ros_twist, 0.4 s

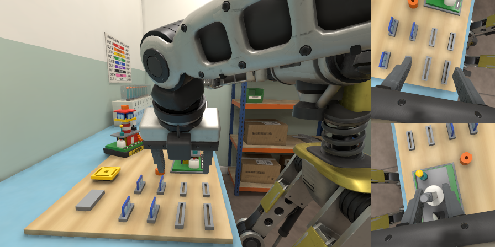R 381 -17 102, -2 50 -86, 100 4 1, 32. L 379 230 123, 1 -50 -87, -100 -3 0, 72. Base. Camera 349 543 274, 8 -97 -22, -100 -8 0

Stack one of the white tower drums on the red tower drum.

right_twist: {linear: {x: 0.000, y: 0.001, z: -0.021}, angular: {x: 0.00, y: 0.00, z: 0.00}}
right_gripper: {position: 0.000}
left_twist: {linear: {x: 0.000, y: 0.000, z: 0.000}, angular: {x: 0.00, y: 0.00, z: 0.00}}
left_gripper: {position: 0.072}
cmd_vel: {linear: {x: 0.000, y: 0.000}, angular: {z: 0.000}}
